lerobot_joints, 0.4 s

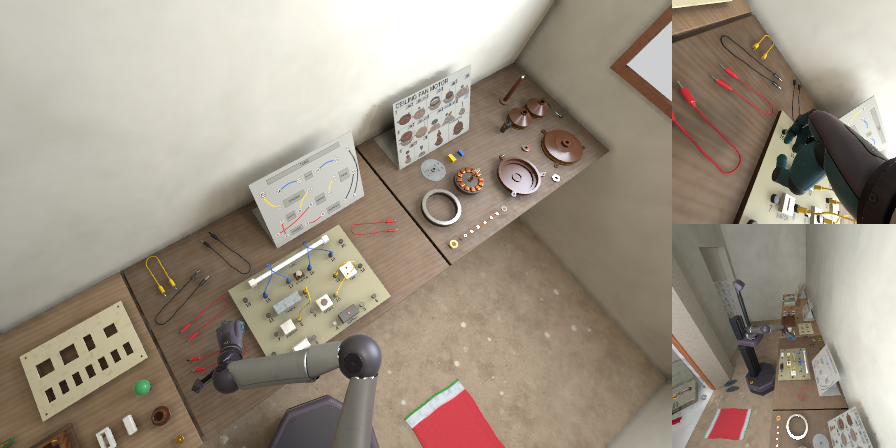R joints 23 69 67 110 60 -67 -100, 544 163 113, 7 -27 -96, 97 23 1, 9, tips 17 30 106, 18 64 108, 6 44 74, -10 40 66, -21 39 60. Torso joints 736. Base. Camera 355 14 1323, 35 -20 -91, -31 -95 9
{"j1.pos": 22.7, "j2.pos": 68.7, "j3.pos": 67.1, "j4.pos": 109.6, "j5.pos": 59.7, "j6.pos": -66.8, "j7.pos": -99.9, "grip.pos": 9, "thumb_x.pos": 17.4, "thumb_y.pos": 30.2, "thumb_z.pos": 106.3, "index_x.pos": 17.6, "index_y.pos": 64.2, "index_z.pos": 107.8, "middle_x.pos": 6.3, "middle_y.pos": 43.7, "middle_z.pos": 74.1, "ring_x.pos": -9.5, "ring_y.pos": 39.9, "ring_z.pos": 66.0, "little_x.pos": -20.9, "little_y.pos": 38.7, "little_z.pos": 59.7, "t1.pos": 735.6, "forward.pos": 0.0, "left.pos": 0.0, "turn_left.pos": 0.0}

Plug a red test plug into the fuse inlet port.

{"j1.pos": 22.1, "j2.pos": 74.4, "j3.pos": 72.0, "j4.pos": 109.7, "j5.pos": 58.9, "j6.pos": -64.6, "j7.pos": -86.7, "grip.pos": 9, "thumb_x.pos": 16.9, "thumb_y.pos": 30.1, "thumb_z.pos": 106.0, "index_x.pos": 17.4, "index_y.pos": 64.5, "index_z.pos": 107.5, "middle_x.pos": 6.2, "middle_y.pos": 43.5, "middle_z.pos": 73.5, "ring_x.pos": -9.5, "ring_y.pos": 39.8, "ring_z.pos": 66.1, "little_x.pos": -20.7, "little_y.pos": 38.7, "little_z.pos": 59.7, "t1.pos": 733.5, "forward.pos": 0.1, "left.pos": -0.1, "turn_left.pos": 0.0}
